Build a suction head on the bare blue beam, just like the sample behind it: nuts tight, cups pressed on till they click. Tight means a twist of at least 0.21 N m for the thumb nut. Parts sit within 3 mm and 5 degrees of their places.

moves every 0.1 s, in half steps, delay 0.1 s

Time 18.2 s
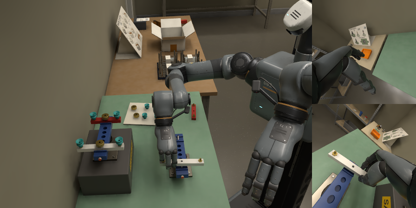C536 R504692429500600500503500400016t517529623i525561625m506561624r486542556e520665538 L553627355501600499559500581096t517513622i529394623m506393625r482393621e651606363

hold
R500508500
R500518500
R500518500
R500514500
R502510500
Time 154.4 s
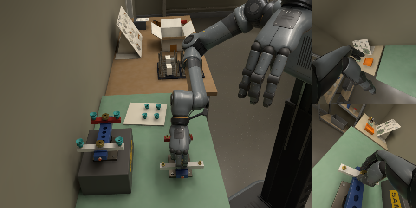C536 R515693429501600500481500402016t521529623i525559624m506564625r486543556e537632540 L548574367500600499565500576096t517513622i529394623m506393625r482393621e646553366

Rt500499500i500502500m500502500
Rt500499500i500502500m500502500
R498502502t499496500i501507500m500505500r500499502
Rt497491500i501512500m500508500r500499505
Rt496491500i501513500r500499505
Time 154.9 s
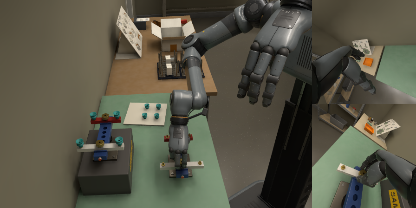C536 R514693430500600500481500402026t521525623i525566624m506569625r487542557e537632540 L548574367500600499565500576096t517513622i529394623m506393625r482393621e646553366

Rt496495500i501507500r500499505
R502500500t498500500i500501500r500499505
Rr500499505
hold
hold
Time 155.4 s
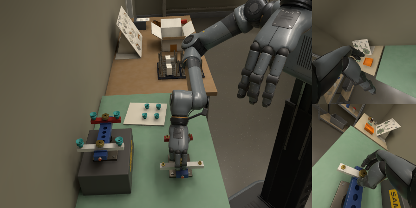C536 R514693430500600500481500402038t517519623i526574624m506574625r487541566e537632540 L548574367500600499565500576096t517513622i529394623m506393625r482393621e646553366

R500498500
hold
R500496500
R500490500
R500482502500498500500
R501472510500486500500
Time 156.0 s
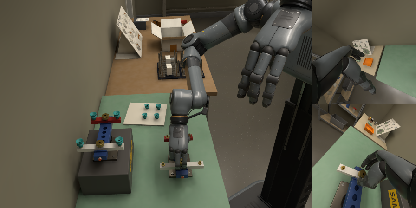C536 R514692430501600500481500402038t517520623i526574624m506574625r487541566e537632540 L548574367500600499565500576096t517513622i529394623m506393625r482393621e646553366

R499466522500472502500
R499468538500466500500
R498474553500464500500
R499482561500464500500
R498490567500462498500
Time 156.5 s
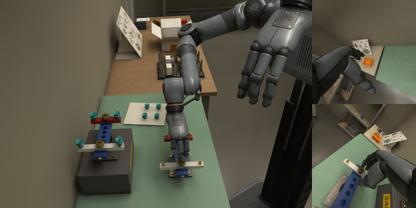C536 R514684439499600500508500400038t517520623i526574624m506574625r487541566e534622547 L548574367500600499565500576096t517513622i529394623m506393625r482393621e646553366

R498496567500462498500
R498500567500464500500
R498506567502464500500
R498510565502464498500
R499516561502472498500
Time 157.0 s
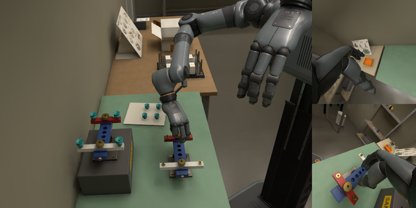C536 R514683457499600500541500409038t517520623i526574624m506574625r487541566e535615556 L548574367500600499565500576096t517513622i529394623m506393625r482393621e646553366

R498522553500482500500
R498526536500492500500
R499528522e503500506
R501526510
R500522504
